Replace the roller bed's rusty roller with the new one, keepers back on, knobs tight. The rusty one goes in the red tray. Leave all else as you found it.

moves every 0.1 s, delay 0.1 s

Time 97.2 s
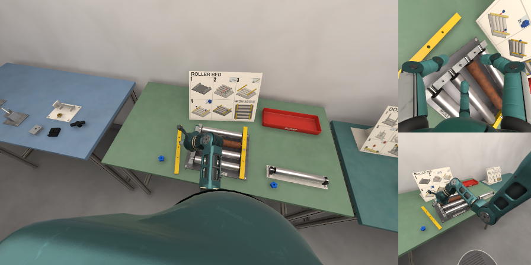C556 R492683366496574567594481528067t500458652i537521652m464521652e504646267

R531488496508469459500
R531490496504470458500
R531492496501471457500
R532494497498472456500
R532497497495473456500
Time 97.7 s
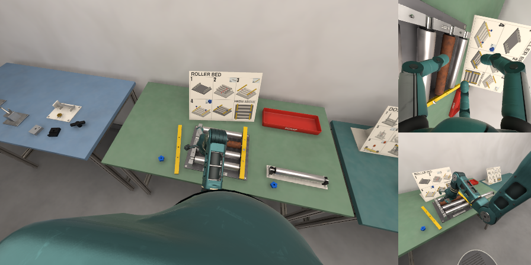C556 R509676364503564577527425561067t500458652i537521652m464521652e505646267

R531499497493473456500
R531501497490472458500
R531504497487470460500
R531507497483469462500
R531509497480468465500
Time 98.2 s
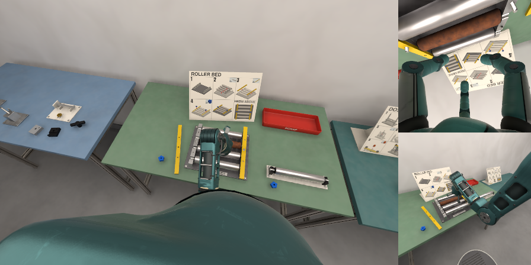C556 R526676362513569572438449560067t500458652i537521652m464521652e504646268

R531511498477466469500
R531512499474465473500
R530513499471464480500
R529514499469462487500
R528515499469461494500
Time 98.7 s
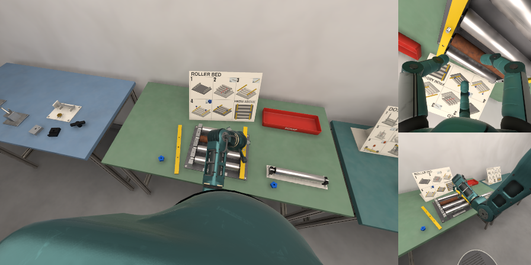C556 R543683360513589544401510510067t500458652i537521652m464521652e507645272

R528515499471460498500
R528515499477460501500
R526514498485463503500
R519510497492473502500
R511506498498484501500
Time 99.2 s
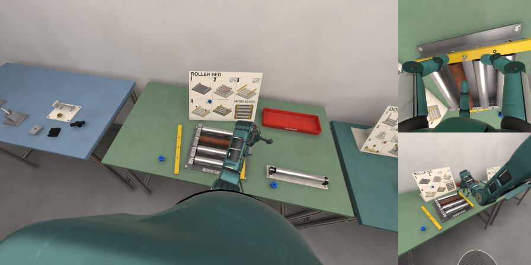C556 R557692358499600503423501437067t500458652i537521652m464521652e518638284

R504502499500493500500
hold
R499500500
R499501500500500500500
R500501500t500503500i498499500m502499500
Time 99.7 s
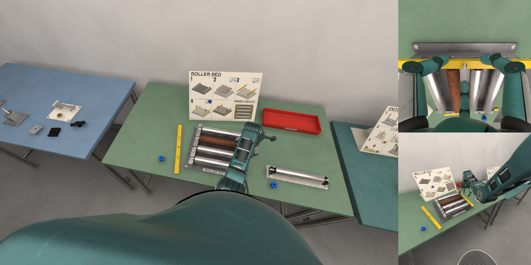C556 R560693357498600500433499426067t500458652i537521652m464521652e521637284

R500505500t500508500i493496500m507496500
R500509500t500512500i490494500m510494500
R499511499t500512500i490494500m510494500
R499511500t500512500i490494500m510494500
R499511500t500505500i490494500m510494500
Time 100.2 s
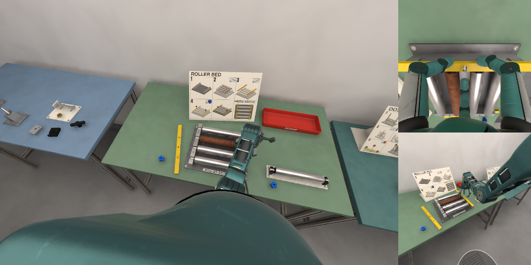C556 R560697357498600500433499426047t500469652i528516652m472516652e521637284

R500510500t500505500i496498500m504498500
R500506499t500504500i496497500m504497500
Rt500503499i498499499m503498499
Rt500505498i493496497m508496497
Rt500507496i490495495m511494494
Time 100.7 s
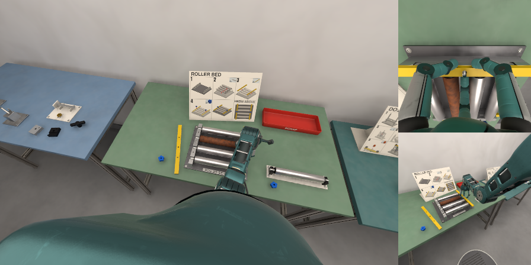C556 R560701357498600500433499426031t500477653i520512653m479512653e521637284

R500497500t500506497i491495496
R500494500t500507498i492496497m512493495
R500489500i492496497m511494495
R500486500t500506498m511494496
R500485500
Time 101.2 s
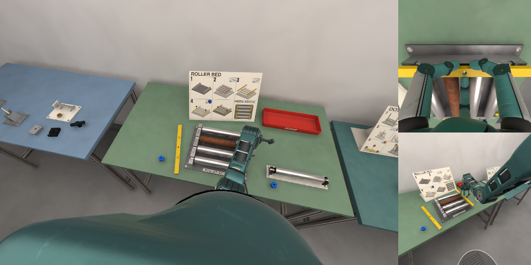C556 R559698357498600500433499426026t500480651i517510651m479512652e520637284

R500485500
R500490501
hold
hold
hold
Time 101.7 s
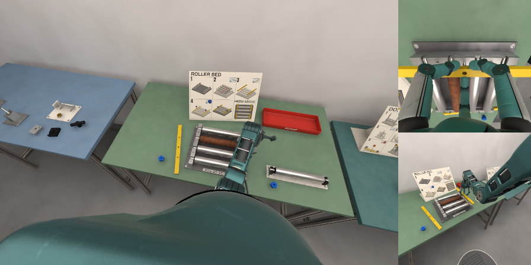C556 R560693357498600500433499426025t500481651i516509651m478512653e521637284

R513499497500502500500
R525499494501505501500
R533504492501507502500
R535511491501508502500
R534518492500508501500
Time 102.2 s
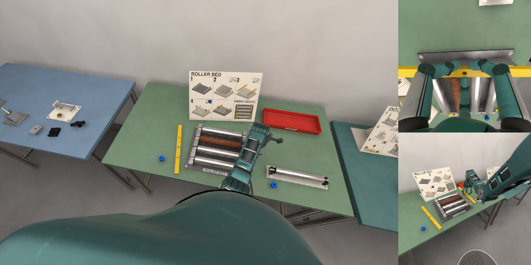C556 R569693355496600501428498430025t500481651i516509651m478512653e525636285

R529524494500507501500
R523526496501505501500
R518526496501504500500
R511523497
R504519499
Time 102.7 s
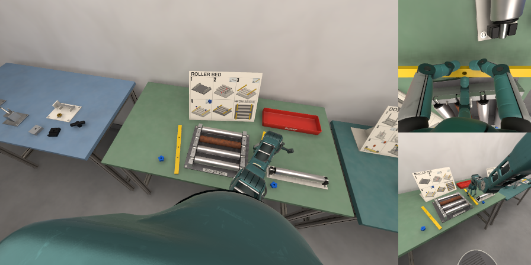C556 R583706352494600502421496439025t500481651i516509651m478512653e535629289

R501515500
R500510500
R500505500
R499502500500500500500
R499501499
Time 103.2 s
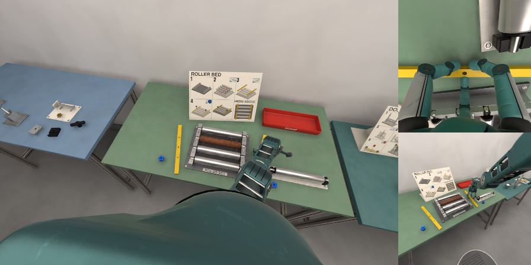C556 R584713352494600503420497440024t500482650i516509651m478512653e538625292

hold
hold
Rt500503499
R500501500500501500500t500497500i501500499m506497497
Rt500486501i512507501m494503499
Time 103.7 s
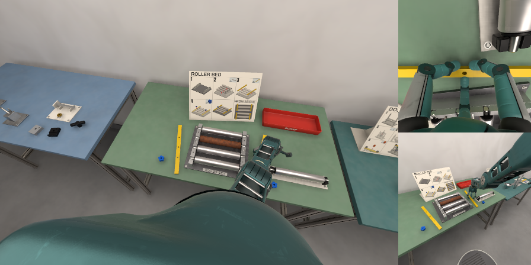C556 R584713352494600503420497440024t500482650i516509651m478512653e538625292

R500499500t500478502i519511502m486508500
R500494500t500477502i520512502m485509500
R498487500t500483501i517510501
R493476503500502500500t500494500i507504500m495503500
R484468507502503499500t500500501i501501500
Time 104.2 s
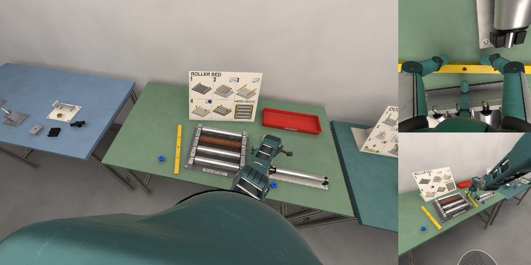C556 R584709351494600503419497441069t500456652i537521652m464521652e536628290

R472463511504504498500t500503500
R463463514505506497500t500502500
R458465517507507497500
R455470519508507498500
R452479520507508498500
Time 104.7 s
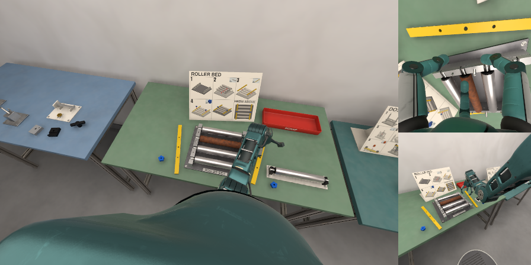C556 R566690359500599514414507450068t500458652i537521652m463521652e523637284

R450489521506508499500
R450501522502508500500
R451512522498508501500
R454520522494507503500
R460523519491506503500
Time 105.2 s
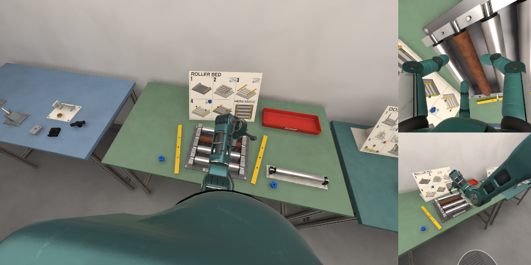C556 R539689371504598517407510464068t500458652i537521652m463521652e511637288

R471518514491505502500
R482512508493503502500
R492505503
R498501500
R500500499500500500500
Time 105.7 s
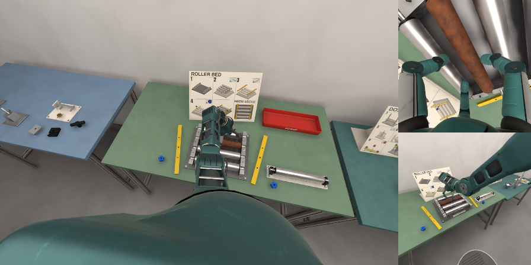C556 R528696376501600505405503469068t500458652i537521652m463521652e506627302

hold
hold
hold
hold
R500506500
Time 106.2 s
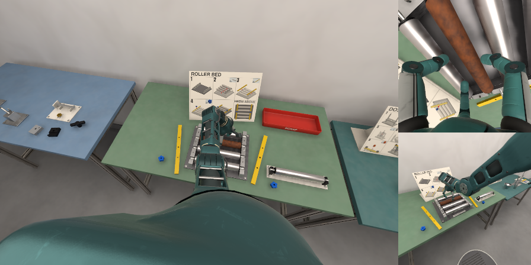C556 R528696376501600505405503469068t500458652i537521652m463521652e506627302

R500512500
R500513501
R500513501
R500514501500501500500
R500513500
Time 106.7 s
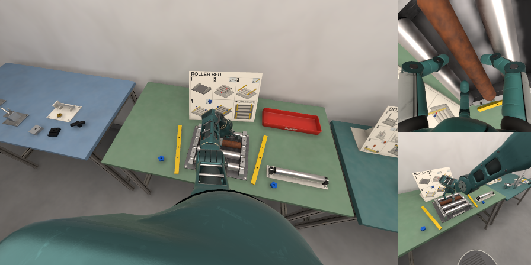C556 R528703376501600505405503469068t500458652i537521652m463521652e506625305

R500507500
hold
hold
hold
Rt500503500i501501501m502499500
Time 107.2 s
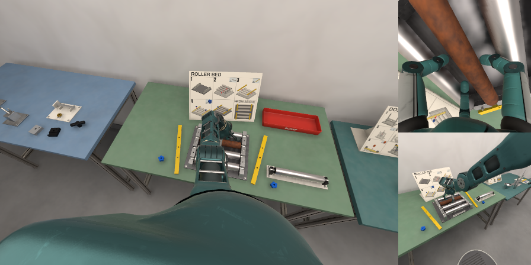C556 R528705376501600505405503470066t500458652i535520652m463521652e506622307

Rt500508500m507496500
R500501500t500512500i501501500m510494500
R501500501t500512500m510494500
R501500502t500512500m510494500
R501500502t500512500m510494500
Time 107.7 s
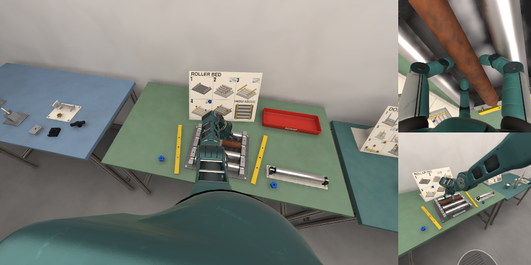C556 R528705376501600505405503470051t500471652i535520652m473516652e506622307

R500499503t500512500m510494500
R500499503t500511500m511494500
Rt500505500m506496500
R501500502t500504500i500500501m505497500
Rt500504498i495497499m504498497
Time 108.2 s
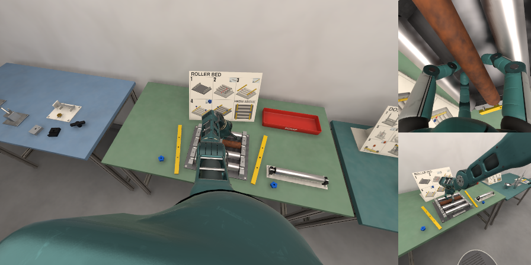C556 R528705377501600505405503470034t500484653i538522652m486508653e506620309

R500499501t500510495i485492497m511493493
R500496501t500510495i484491496m511494493
R500492501t500510495i482490495m511493493
R500487500t500510495i480488494m512493493
R500482500t500511494i477487493m513493492
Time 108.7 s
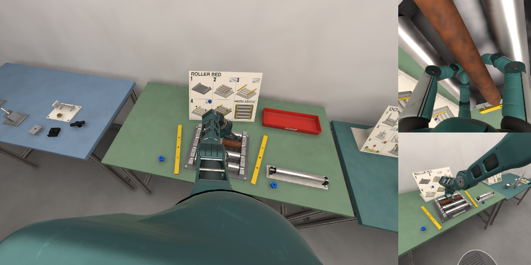C556 R528703377501600505405503470025t500490650i538522653m492505649e506621308

R500478499t500512493i475485491m514492490
R500476499t500512493i474485491m515492490
R500479499t500511493
R500482500
R500488500
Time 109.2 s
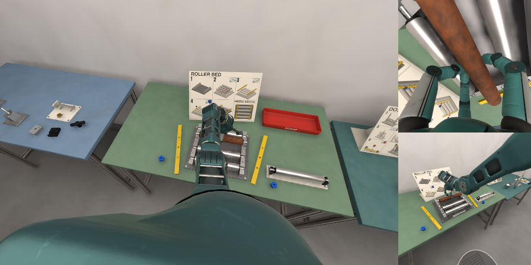C556 R528693377501600505405503470023t500492649i538522653m493504648e506625304

hold
hold
hold
R507494489503500500500
R515489478506500499500
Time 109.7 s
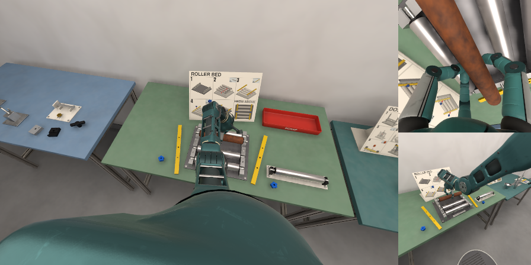C556 R529691377501600506405503470023t500492649i538522653m493504648e506626303

R522486466509500498500
R526484460512500498500
R529485455513500498500
R532484453514500497500
R533487451514500496500
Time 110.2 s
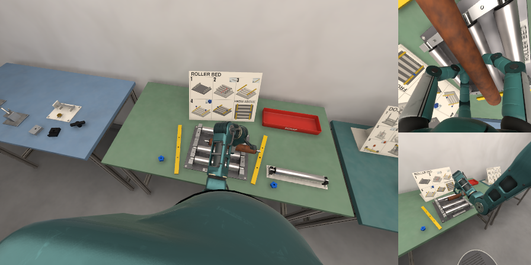C556 R542684358505596526405513471023t500492649i538522653m493504648e508642278

R533491451515500496500
R532495452515500497500
R531498454514500497500
R524499463511501497500
R516499475508501498500
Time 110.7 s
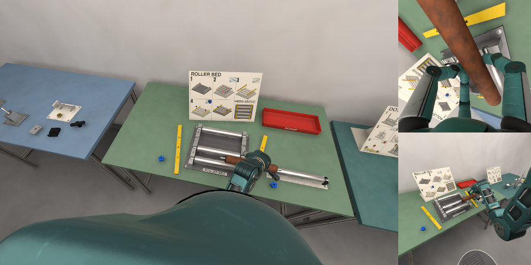C556 R560682332510585551406525477023t500493649i538522653m494504648e502649246

R509499488
R503498496
hold
hold
R499499500 B501500499
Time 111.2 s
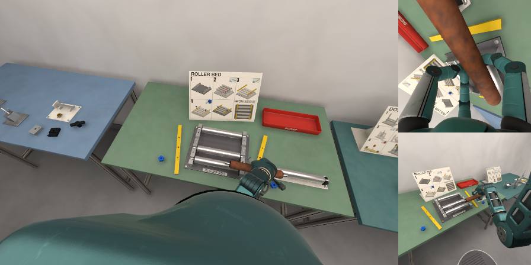C556 R563681327511582556406528479023t500493649i538522653m494504648e498649241

B507500498
B518500497
B529500495
B539500494
B547500492
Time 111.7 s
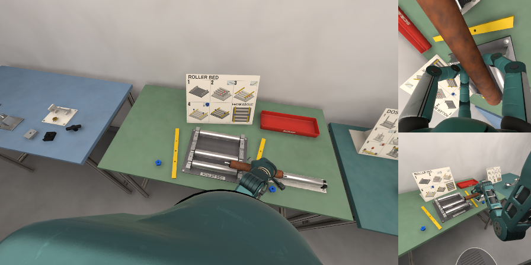C556 R563681328512582556406528479023t500493649i538522653m494504648e498649241

B555500491
R500499500500500500500 B561499489
R500498499 B564499489
B566499490
B566499490
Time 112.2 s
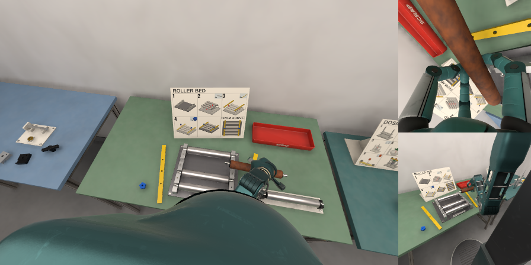C556 R563681328512582556406528479023t500493649i538522653m494504648e497649238

B564499490
B560500491
B554500492
B547500492
B539500493
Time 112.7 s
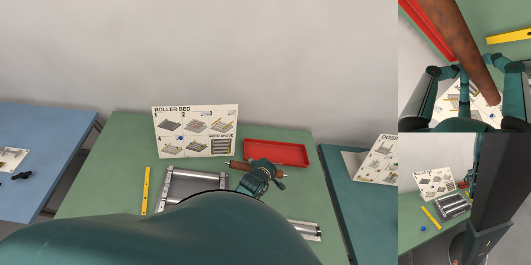C556 R563682327511582556406528479023t500493649i538522653m494504648e497649238

B528500495
B518500497
hold
hold
hold
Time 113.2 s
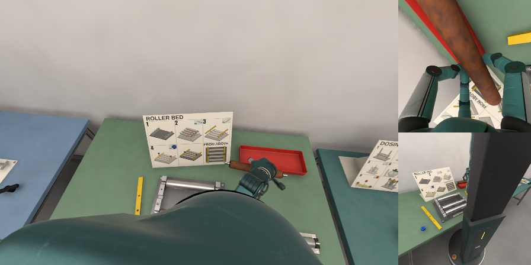C556 R563682327511582556406527479023t500493649i538522653m494504648e498649240

hold
hold
hold
hold
hold
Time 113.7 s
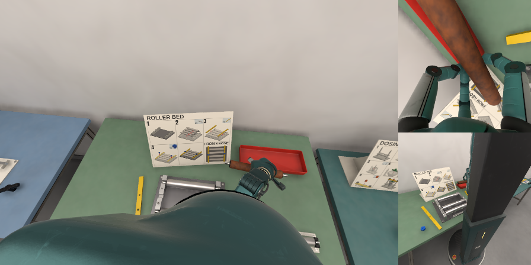C556 R563682327512582556406528479023t500493649i538522653m494504648e498649240

hold
R509500502490499502500
R520503507480498503500
R531506516478497503500
R538512523481496503500
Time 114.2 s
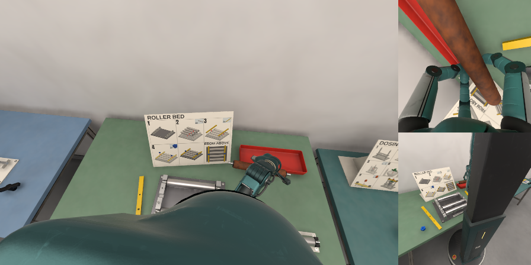C556 R569683330508591540406521472023t500493649i538522653m494504648e505649249

R541513529486496502500
R539514533491497501500
R535514535494497501500
R531514534495498501500
R526517529495499500500
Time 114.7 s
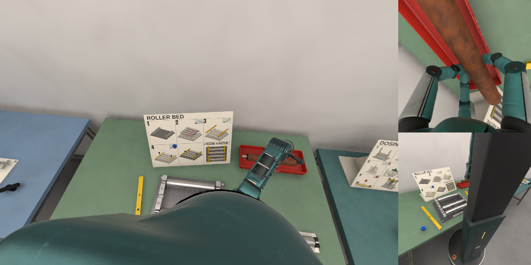C556 R589692346502598520408509463023t500493649i538522653m494504648e527639275

R519521522496499500500
R509522512
R502520504500499499500
R499517500m514493491
R499513500m514493491
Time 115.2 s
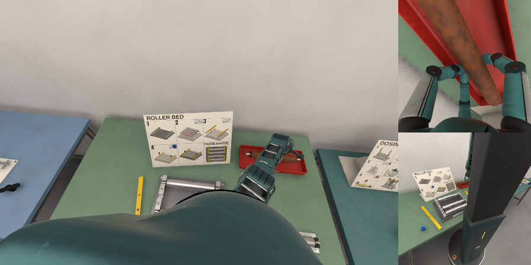C556 R596704354501599515408507461023t500493649i538522653m494504648e539626290

R500511500m514493491
R500508500m514493491
R500504500m514493491
Rm514494491
Rt500509495m514494491
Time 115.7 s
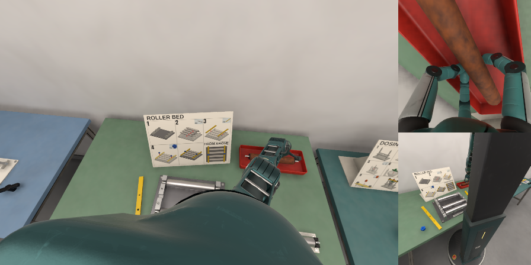C556 R596710354501599516408508461023t500493649i538522653m494504648e542621293

Rm514494491
Rm514494491
Rm514494490
R500500500t500506497i483490496m509496495
Rt500501499i497498499m502499499
R499499498500501500500t500499500i501500500m499500500
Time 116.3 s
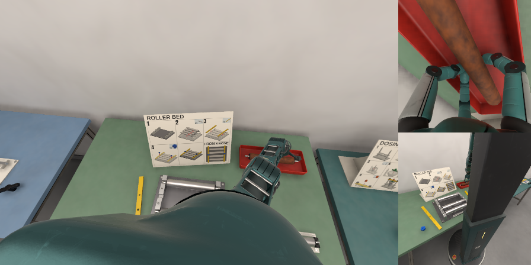C556 R596710354502599516408508461023t500493649i538522653m494504648e543620294

Rt500498500i501500500m499501500
R499500497t500498500i501500500m498501500
R499500497t500497500i501501500m498501500
R499500496t500487501i505503499m488507501
R500500497t500475502i511506499m476514502
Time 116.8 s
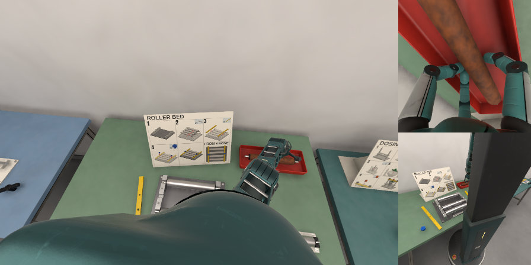C556 R596709353502599516408508461029t500490650i542524653m492505649e542623293

Rt500472502i513508499m473515503
R500500499t500480502i509505500m481511503
R500498499i504502500
R500493498
R500486498i502501500
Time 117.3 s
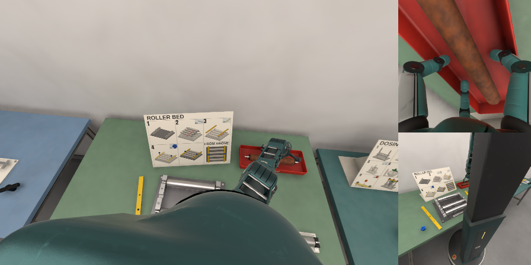C556 R596709352502599516408508461077t500460652i552530653m465520652e541624291

R499479499i503502500
R500473499501500499500i502501500
R503470496502501496500i499499500
R510471488506503490500i497498500
R520476475514506478500i495497500
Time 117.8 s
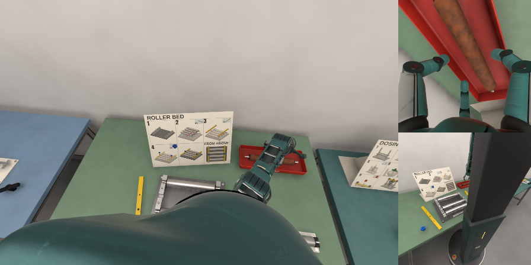C556 R597697351505598518408511462080t500459653i554531653m464521653e536631285

R526481466518507471500i495497500
R522487469517506474500i495497500
R518492477515505479500i496498500
R514497484511503484500i496498500
R511500489508502488500i496498500
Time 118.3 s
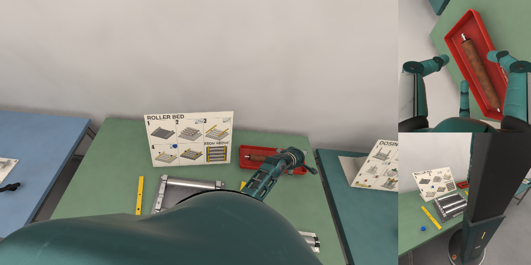C556 R610687338546579540419556482075t500459653i547527653m464521653e522644266

R509501491507502490500i496497500
R507500491507501491500i495497500
R504499494505500494500i495497500
Ri495497500
Ri496498500
